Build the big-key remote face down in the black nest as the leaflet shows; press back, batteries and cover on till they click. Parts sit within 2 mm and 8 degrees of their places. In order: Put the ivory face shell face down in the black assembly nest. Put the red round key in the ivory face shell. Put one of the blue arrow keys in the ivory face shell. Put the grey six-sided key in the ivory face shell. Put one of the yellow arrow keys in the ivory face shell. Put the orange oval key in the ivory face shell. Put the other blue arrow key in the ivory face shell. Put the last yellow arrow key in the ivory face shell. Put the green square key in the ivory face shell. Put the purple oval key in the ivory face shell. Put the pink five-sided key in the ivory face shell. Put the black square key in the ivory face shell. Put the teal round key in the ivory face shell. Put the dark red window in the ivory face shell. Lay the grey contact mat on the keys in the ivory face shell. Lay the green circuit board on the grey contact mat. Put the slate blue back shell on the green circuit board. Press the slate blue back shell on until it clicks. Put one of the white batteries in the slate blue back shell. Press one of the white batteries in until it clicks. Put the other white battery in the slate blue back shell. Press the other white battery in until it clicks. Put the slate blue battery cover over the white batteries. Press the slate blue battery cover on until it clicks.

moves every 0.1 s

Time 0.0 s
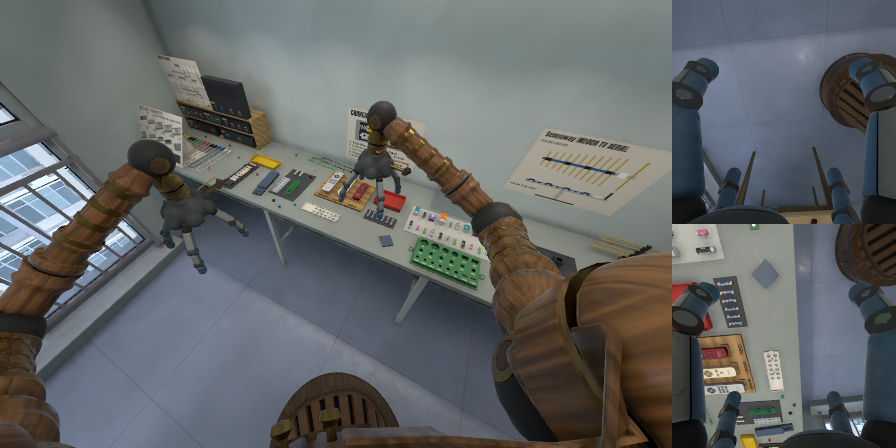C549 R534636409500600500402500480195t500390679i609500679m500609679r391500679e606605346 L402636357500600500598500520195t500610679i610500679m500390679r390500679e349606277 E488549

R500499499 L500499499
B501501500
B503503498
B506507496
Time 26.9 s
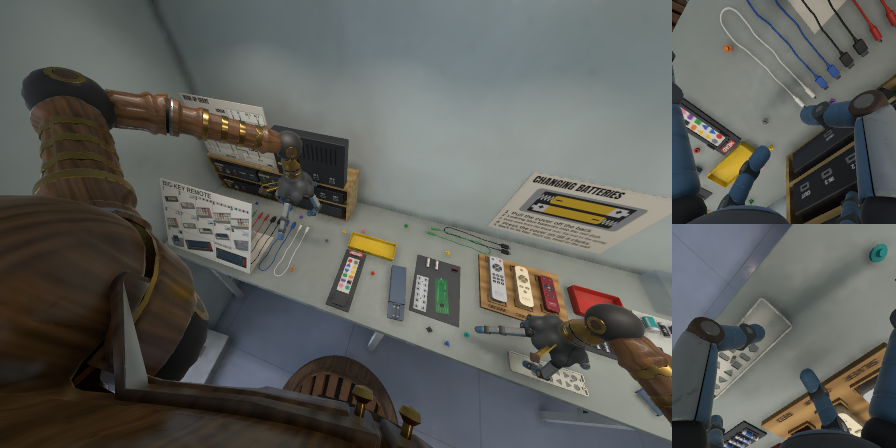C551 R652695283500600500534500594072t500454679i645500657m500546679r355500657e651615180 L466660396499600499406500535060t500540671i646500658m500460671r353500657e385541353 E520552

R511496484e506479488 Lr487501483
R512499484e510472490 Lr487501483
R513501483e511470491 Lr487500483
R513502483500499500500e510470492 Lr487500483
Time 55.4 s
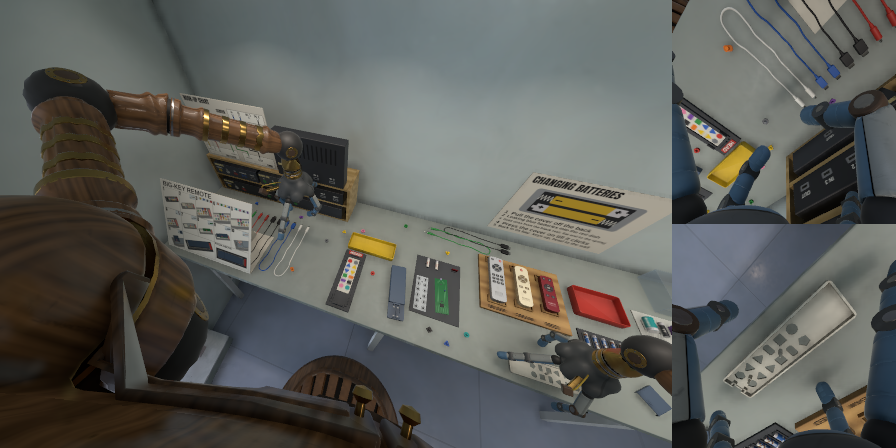C551 R664700268500600500530500595145t500416679i641500662m500581679r359500662e659589172 L466660396499600499406500535060t500540671i646500658m500460671r353500657e385541353 E520552

Rt500503500 Lr487500483
Rt500503500m500498500 Lr487500483
Rt500504500 Lr487500483
Rt500504500 Lr487500483
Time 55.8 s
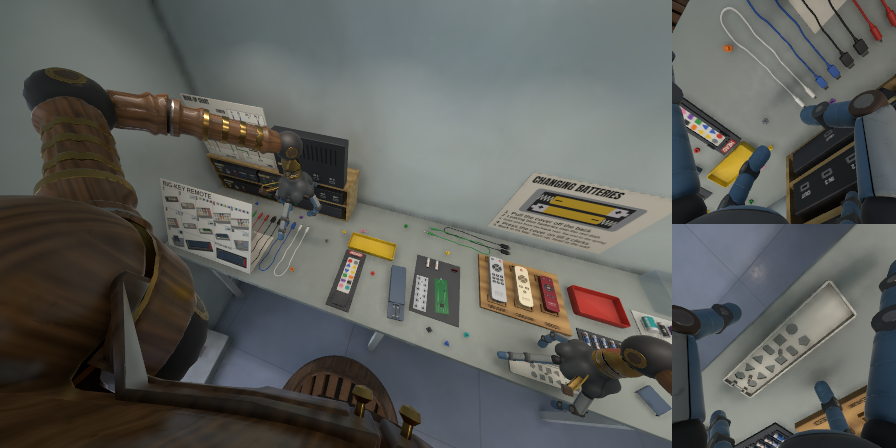C551 R664700268500600500530500595138t500420679i641500662m500578679r360500662e659589172 L466660396499600499406500535060t500540671i646500658m500460671r353500657e385541353 E520552

Rt500501500i504500496m500495500r495500496 Lr487500483
Rt500499500i505500496m500499500r494500495 Lr487500483
Rt500504500m500495500 Lr487500483
R499500499t500509500m500495500 Lr487500483
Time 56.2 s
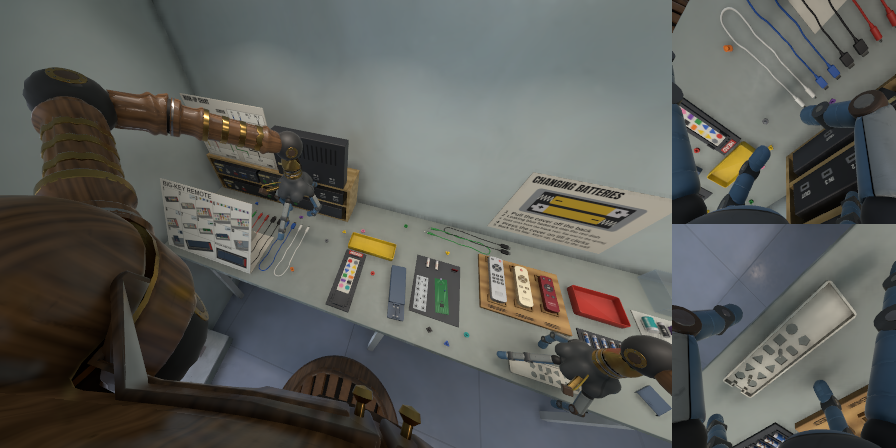C551 R664700268500600500530500595132t500423679i643500660m500575679r355500658e659589172 L466660396499600499406500535060t500540671i646500658m500460671r353500657e385541353 E520552

Rt500509500 Lr487500483
Rt500504500m500496500 Lr487500483
Rm500497500 Lr487500483
Rt500504499i499500500m500491499r502500502 Lr487500483
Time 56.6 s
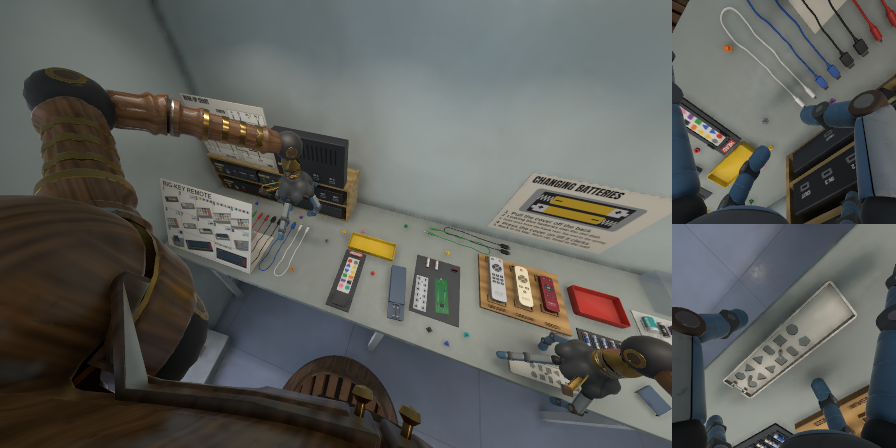C551 R664700268500600500530500595121t500429679i644500659m500570679r354500657e659589172 L466660396499600499406500535060t500540671i646500658m500460671r353500657e385541353 E520552

Rt500503500i502500498m500497500r501500500 Lr487500483
Rt500505500m500495500 Lr487500483
Rt500505500m500497500r499500499 Lr487500483
Rt500505500m500497500 Lr487500483
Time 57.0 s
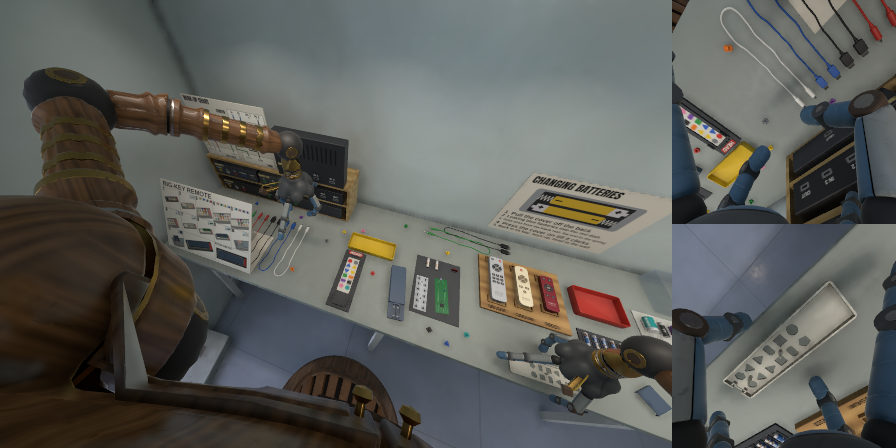C551 R664700268500600500530500595109t500435679i643500660m500564679r358500661e659589172 L466660396499600499406500535060t500540671i646500658m500460671r353500657e385541353 E520552

Ri502500498m500494500r496500497 Lr487500483
Rt500501500i503500497m500500501r496500497 Lr487500483
Ri504500496m500500501 Lr487500483
Rt500504500i504500497m500497500 Lr487500483
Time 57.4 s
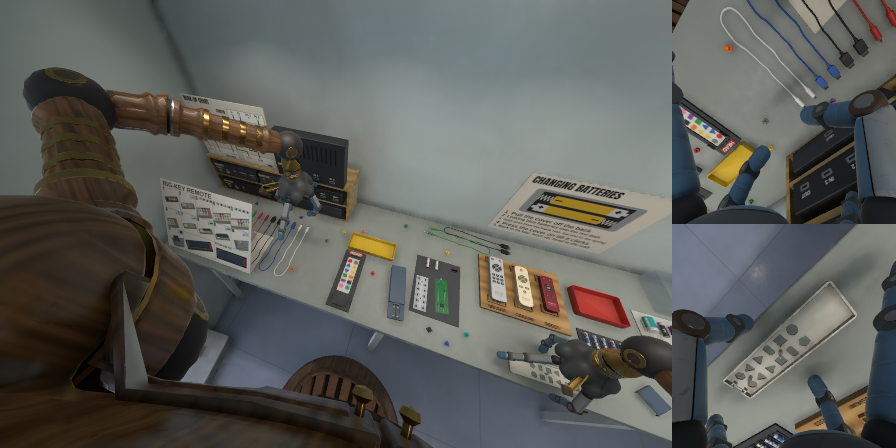C551 R664700268500600500530500595106t500437679i643500661m500562679r355500658e659589172 L466660396499600499406500535060t500540671i646500658m500460671r353500657e385541353 E520552

Rt500505500m500494500 Lr487500483
Lr487500483
Ri501500499m500497500 Lr487500483
Rt500505499i497500502m500492498r501500501 Lr487500483
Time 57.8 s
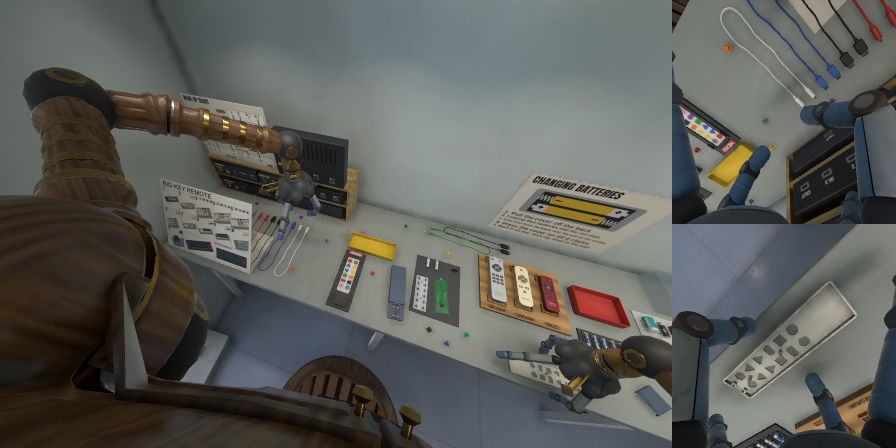C551 R664700268500600500530500595095t500442679i646500658m500557679r355500659e659589172 L466660396499600499406500535060t500540671i646500658m500460671r353500657e385541353 E520552

Rt500502500i501500500m500500499r499500499 Lr487500483
Rt500503500m500497500 Lr487500483
R500500500t500504501m500499501 Lr487500483
Rt500502500i500500501m500496500r499500499 Lr487500483
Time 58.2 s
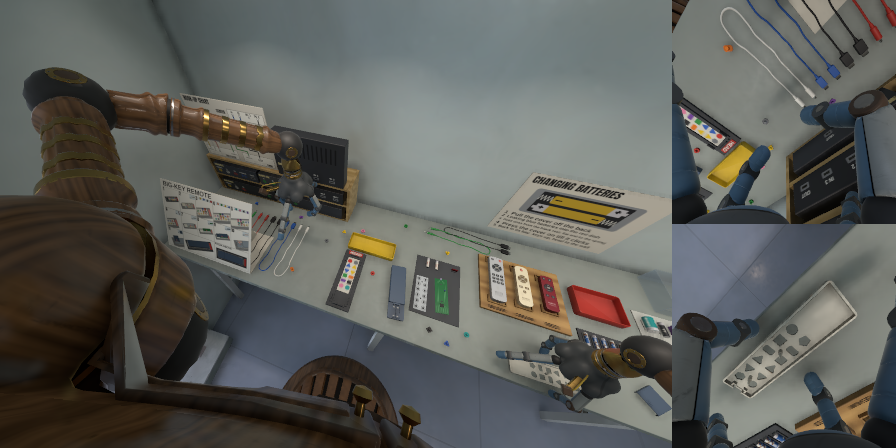C551 R664700268500600500530500595087t500447679i646500658m500553679r356500659e659589172 L466660396499600499406500535060t500540671i646500658m500460671r353500657e385541353 E520552

Ri501500500m500500501r498500498 Lr487500483
Rt500504500m500496500 Lr487500483
R499500499t500503499i499500501m500497499r498500498 Lr487500483
Rt500500501i499500500m500499500 Lr487500483
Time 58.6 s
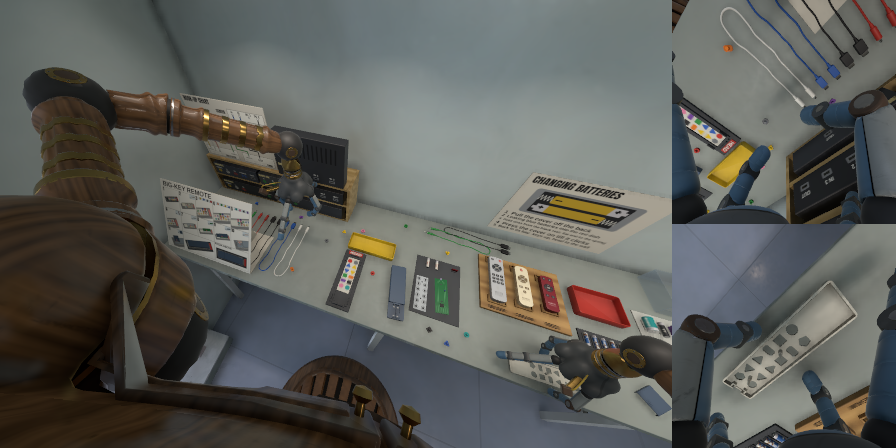C551 R664700268500600500530500595080t500450678i645500659m500550678r357500660e659589172 L466660396499600499406500535060t500540671i646500658m500460671r353500657e385541353 E520552

Rt500499500i501500499m500499500 Lr487500483
Rt500504499i501500499m500495499r498500498 Lr487500483
Rt500504500i503500497m500498500r497500497 Lr487500483
Rt500503499m500496499r497500497 Lr487500483
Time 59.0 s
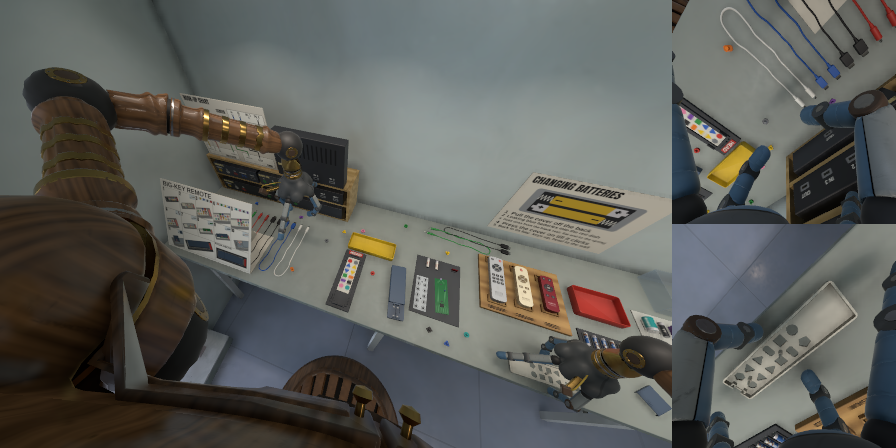C551 R664700268500600500530500595075t500452678i642500661m500547678r358500661e659589172 L466660396499600499406500535060t500540671i646500658m500460671r353500657e385541353 E520552

Rt500499501m500501501 Lr487500483
Rt500501500m500498500 Lr487500483
Rt500499501m500501501r496500496 Lr487500483
R500501499t500504500m500496500 Lr487500483
R500502499t500502500m500497500 Lr487500483
R499502499t500501500m500499500 Lr487500483
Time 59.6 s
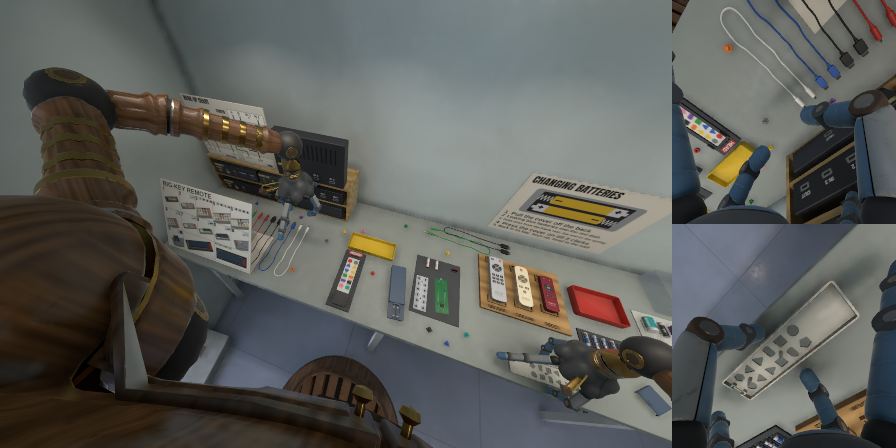C551 R664701268500600500530500595071t500454679i641500662m500544679r359500662e659589172 L466660396499600499406500535060t500540671i646500658m500460671r353500657e385541353 E520552

R499502500t500501500m500499500 Lr487500483
R500502500t500505499i503500497m500493498r497500497 Lr487500483
R500502500t500502500i505500496m500499500r495500496 Lr487500483
Rt500503499i504500496m500495499r496500496 Lr487500483
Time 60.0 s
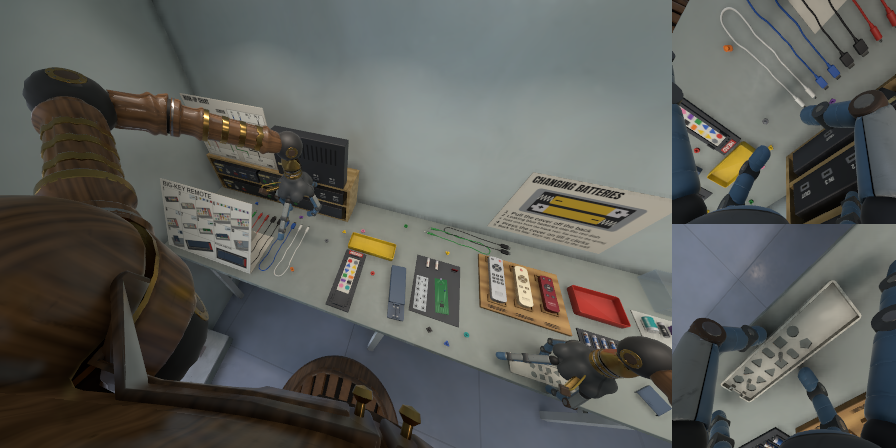C551 R664702268500600500530501595065t500457678i642500662m500541678r359500662e659590173 L466660396499600499406500535060t500540671i646500658m500460671r353500657e385541353 E520552

R499500499t500499500i503500497m500503501r497500497 Lr487500483
Ri505500496r495500496 Lr487500483
Rt500499501i503500497r497500497 Lr487500483
Ri503500497r497500497 Lr487500483
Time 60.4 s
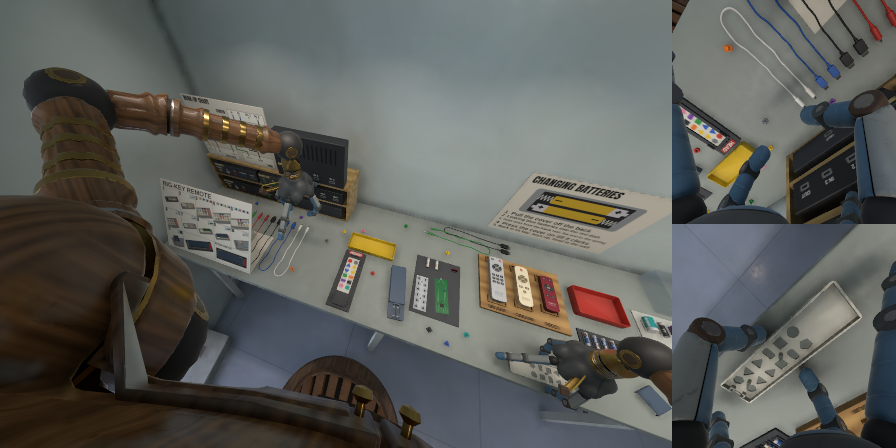C551 R664702268500600500530500595067t500456679i642500661m500543679r359500662e659590172 L466660396499600499406500535060t500540671i646500658m500460671r353500657e385541353 E520552

Ri505500496r495500496 Lr487500483
Ri505500496r497500497 Lr487500483
Ri505500496r494500494 Lr487500483
Ri503500497 Lr487500483
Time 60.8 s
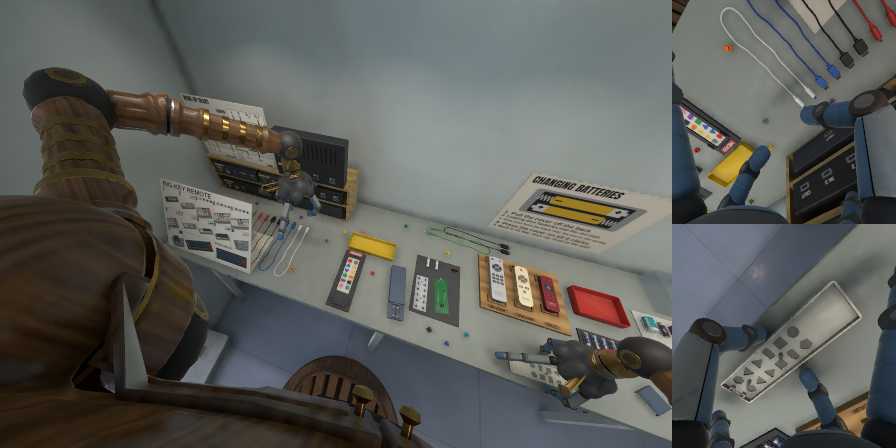C551 R664702268500600500530500595067t500456679i645500659m500544679r360500662e659590172 L466660396499600499406500535060t500540671i646500658m500460671r353500657e385541353 E520552

Rr497500497 Lr487500483
R500501499i502500498 Lr487500483
R500503499r497500497 Lr487500483
R499503499r493500494 Lr487500483
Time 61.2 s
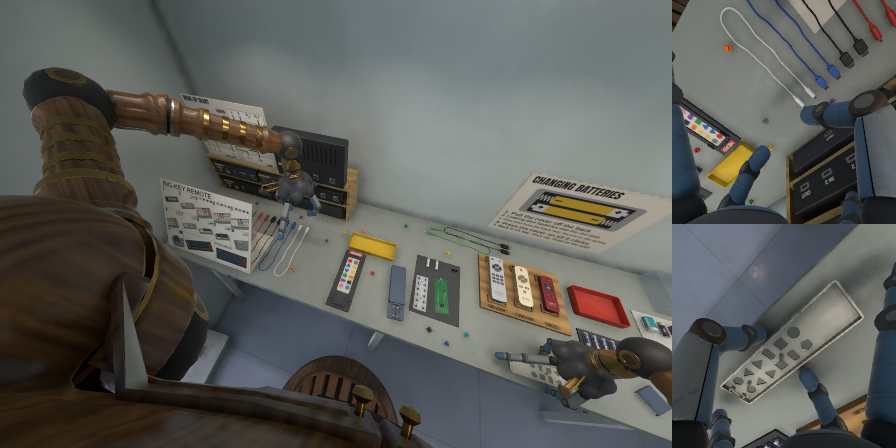C551 R665703268500600500530500595067t500456679i644500660m500543678r361500664e659591173 L466660396499600499406500535060t500540671i646500658m500460671r353500657e385541353 E520552

R499503499 Lr487500483
R499504500r493500494
R499505500 Lr487500483
Lr487500483
R499505499m500501501 Lr487500483
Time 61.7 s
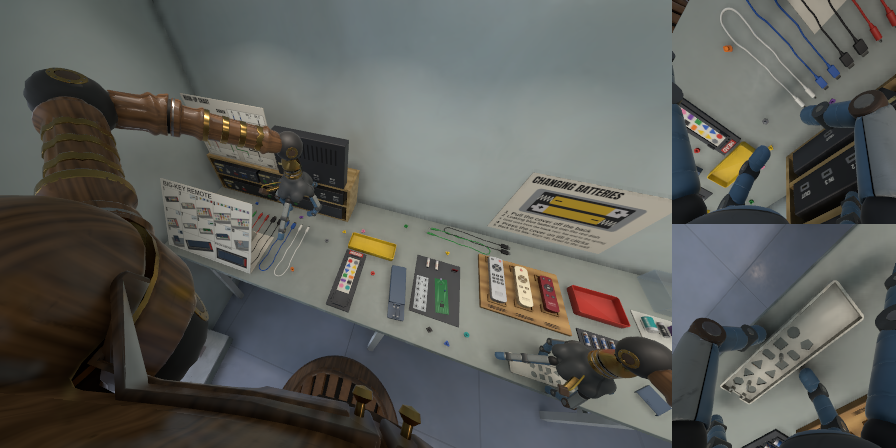C551 R665703268500600499530501595067t500456679i644500659m500543678r354500658e659591173 L467660396499600499406500535060t500540671i646500658m500460671r353500657e385542354 E520552

Lr487500483
Rm500501502
hold
Lr487501483
Lr487501483
Lr487501483
R499505499500499500500m500501501 Lr487501483
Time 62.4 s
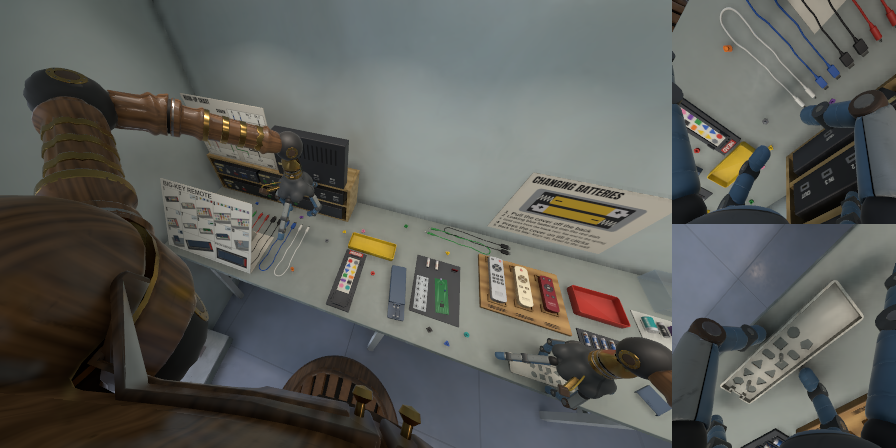C551 R665703268500600500530500595067t500456679i644500659m500543679r354500658e659591173 L467660396499600499406500535060t500540671i646500658m500460671r353500657e386542354 E520552

R499502499500498500500t500501500m500500501 Lr487501483
R500498499500497500500i502500498
R500492499500495500500t500504498i501500499m501494498r501500501 Lr487500483
R499488499500493500500t500509497i497500502m501487495r505500504 Lr487500483
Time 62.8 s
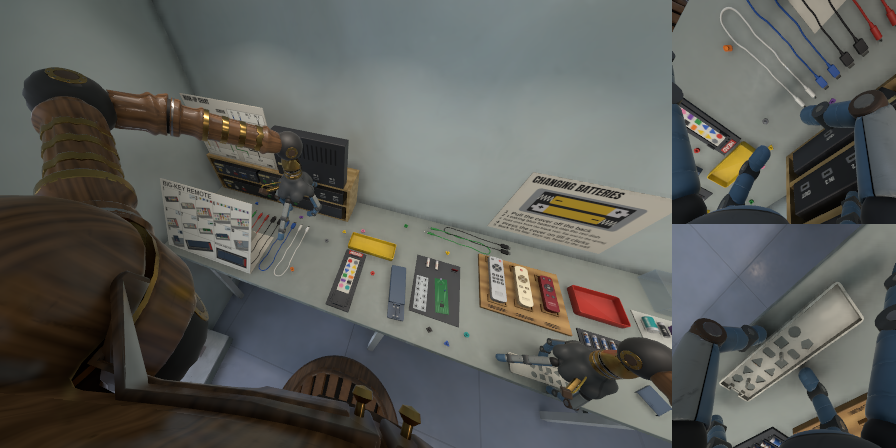C551 R664702268500600500525500597065t500457679i644500660m500542679r354500658e659589172 L466660396499600499406500535060t500540671i646500658m500460671r353501657e385541353 E520552

R500489499500491500500t500511496i493500506m500484494r509500508
R500493499500488500500t500499502i504500496m500500502r499500499
R499496500500485500500t500495502m500506503
R499498499500483500500t500498502i507500494m500502502r497500497
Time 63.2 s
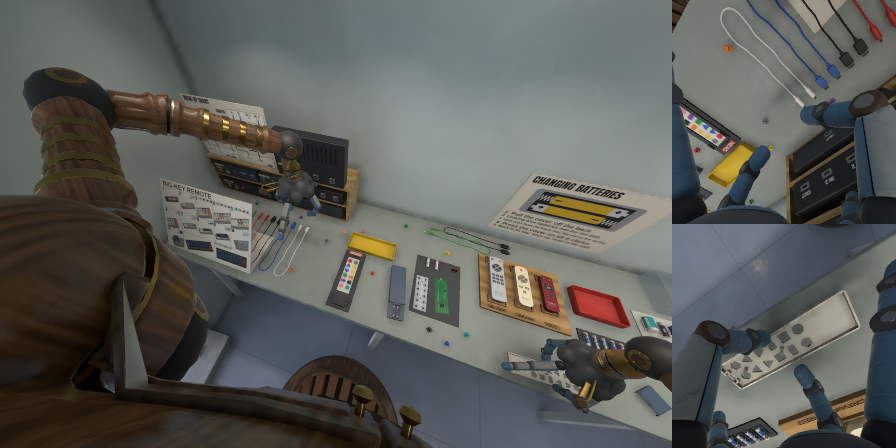C551 R665698268500600500508500600053t500462678i640500663m500535678r357500660e660585173 L466660396499600499406500535060t500540671i646500658m500460671r353500657e385541353 E520552

R499499499500482500500t500501501i506500495m500501501r497500497e506488507
R500499500500482500500t500501500m500498500r499500499
R500498500500482500500t500499501m500502501r498500498
R499499499500483500500t500504501m500497501
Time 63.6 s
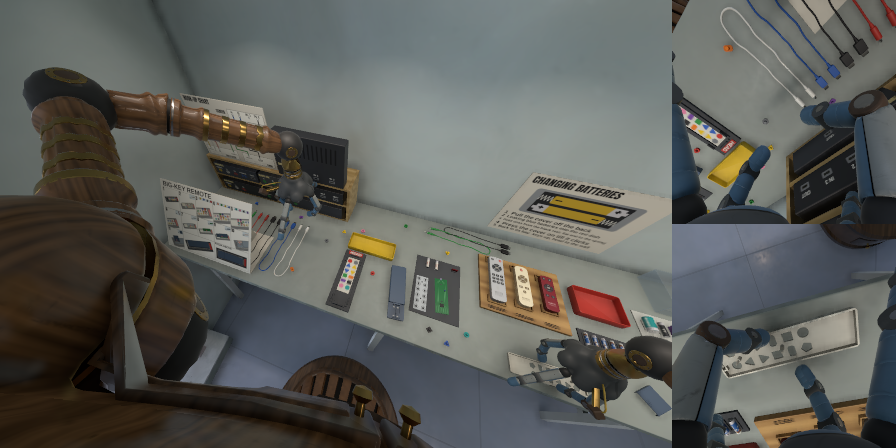C551 R665698268500600500480500598053t500462678i645500658m500535678r355500658e662580175 L466660396499600499406500535060t500540671i646500658m500460671r353500657e385541353 E520552

R499499499500483500500
R500499500500482500500t500506500m500496500
R500499500500482500500t500503499m500497499 Lr487500483
R499499500500482500500t500506497i498500502m500492497r504500503
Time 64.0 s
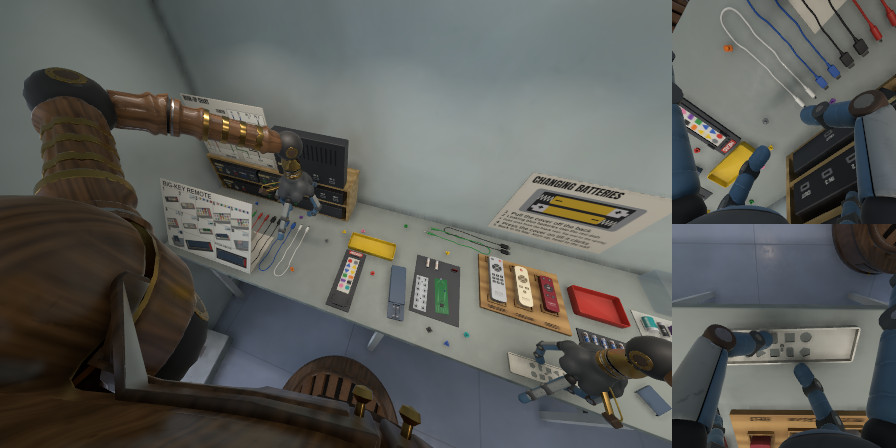C551 R665698268500600500454500589045t500468679i646500658m500532679r354500658e664576177 L466660396499600499406500535060t500540671i646500658m500460671r353500657e385541353 E520552

R499499499500482500500t500504500i500500499m500497500r499500500
R500499499500482500500t500502499i499500500m500497499r500500501 Lr487499483
R500499500500483500500t500498501i501500499m500503501r498500498
R499499500500483500500t500503501m500497501
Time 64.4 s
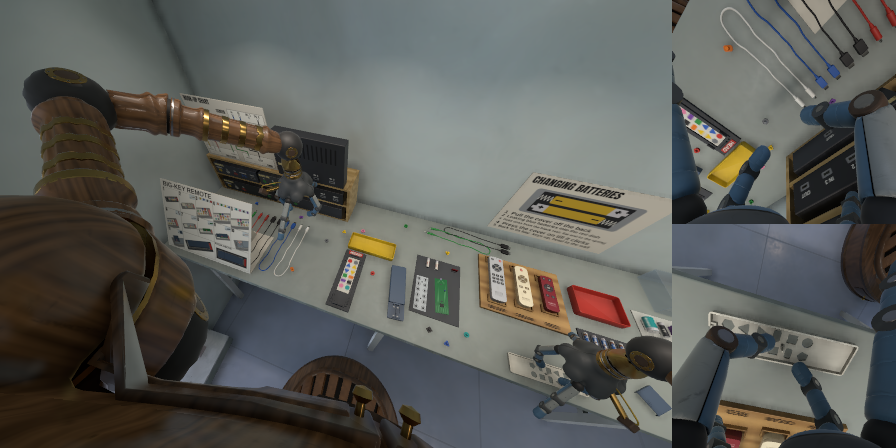C551 R665698268500600500431500573038t500471678i641500662m500528678r354500658e665573179 L466660396499600499406500535060t500540671i646500658m500460671r353500657e385541353 E520552

R499499499500482500500t500502500m500498500r501500500e505488508
R499499499500482500500t500500501i504500496m500501500r497500497
R500499499500482500500t500503500m500497500 Lr487500483
R500499500500483500500t500502499m500498499 Lr487500483
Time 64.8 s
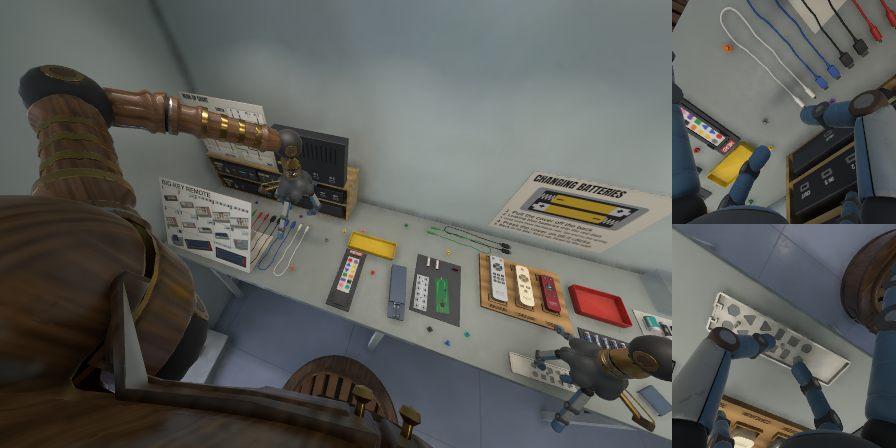C551 R665697268500600500414500551036t500472679i643500661m500528678r359500662e667567182 L466659396499600499406500535060t500540671i646500658m500460671r353500657e385540353 E520552

R500500499500485500500t500501500m500501501 Lr487500483
R500499499500487500500t500504500m500497500 Lr487500483
R499499499500490500500m500497501 Lr487500483
R499499500500494500500t500504500
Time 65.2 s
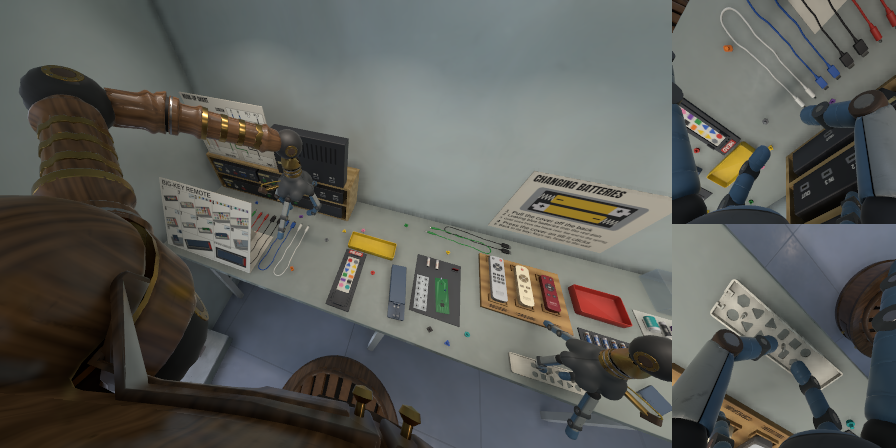C551 R665697267500600500405500532029t500476679i642500661m500525679r359500662e667564183 L466659396499600499406500535060t500540671i646500658m500460671r353500657e385541353 E520552

Rt500502499i504500496m500498499
Rt500505498i502500498m500493497r497500498
R499500499500500500500t500501500i504500496m500499500r495500496
Rt500503499i504500497m500495498r497500497 Lr487501483
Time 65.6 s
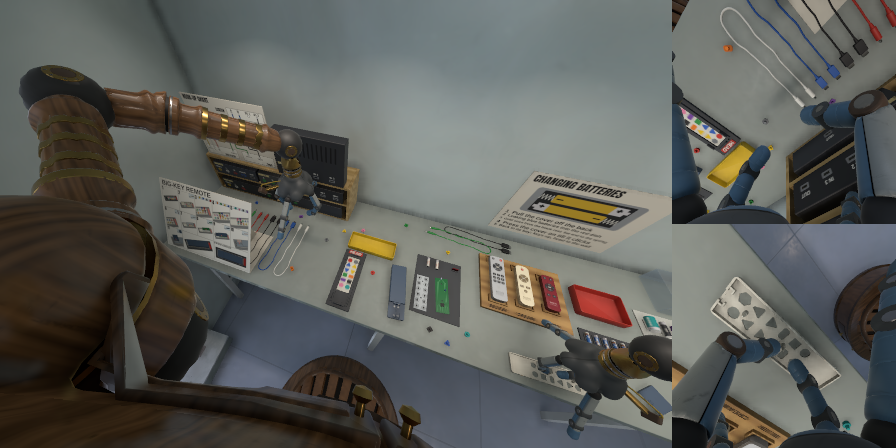C551 R665697267500600500405500530020t500481678i640500662m500520677r357500660e668564184 L466659396499600499406500535060t500540671i646500658m500460671r353500657e385541353 E520552

Rt500497501i506500494m500502501r498500498 Lr487501483
Rt500498501i505500496m500501501r498500498
Ri503500497r495500496
hold
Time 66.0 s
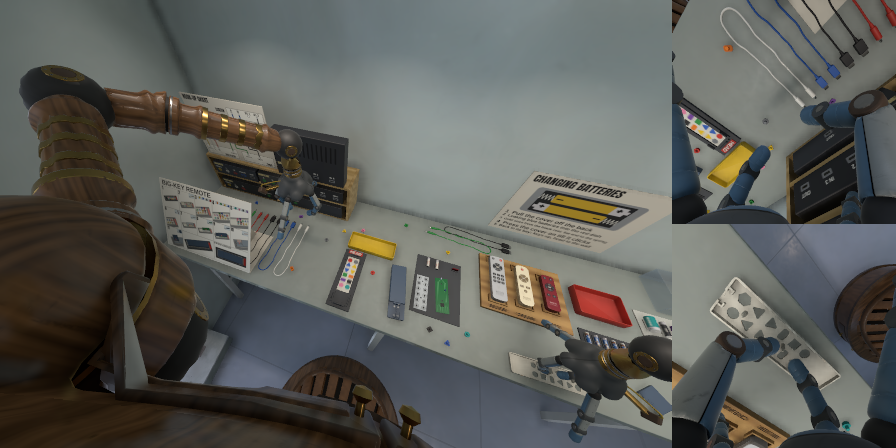C551 R665697267500600500405500530023t500478679i646500658m500521678r357500660e667564184 L466659396499600499406500535060t500540671i646500658m500460671r353500657e385541353 E520552

Rr497500497
R500501499
R501503499t500501500 Lr487500483
R501504499t500504498i498500502m500495498r502500502 Lr487500483
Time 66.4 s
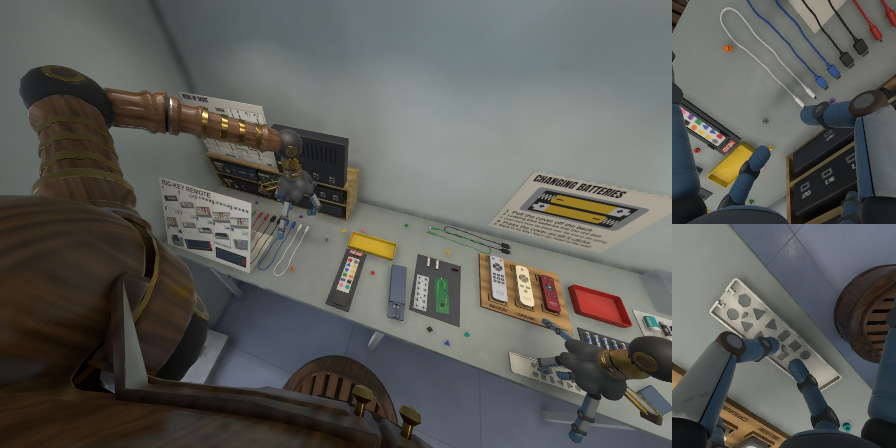C551 R665698267500600500405500530024t500478679i646500657m500522679r354500657e668565184 L466659396499600499406500535060t500540671i646500658m500460671r353500657e385541353 E520552

R500504500t500504500i500501500m500497500r500500501 Lr487500483
R499504500t500502499i500500501m500498499r501500501
R499504499t500499501i501500499m500502501r500500499
R499503499t500501500m500499500
